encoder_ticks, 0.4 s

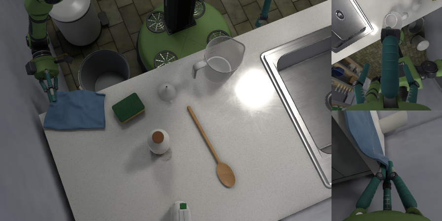R joints 3 94 -92 72 93 88 96, 306 -660 934, 100 -7 3, -1 26 97, 4. L joints 143 -12 -108 36 145 -115 53, 409 -62 1323, 0 0 -100, 0 -100 0, 102. Torso joints 728. Camera 711 -426 2055, -20 8 -98, 39 92 0
2088,3112,1006,2869,3111,3055,3144,4,3677,1909,823,2463,3697,738,2653,102,728

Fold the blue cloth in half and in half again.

2096,3187,1028,2994,3102,3067,2674,0,3677,1910,823,2464,3697,739,2654,102,728
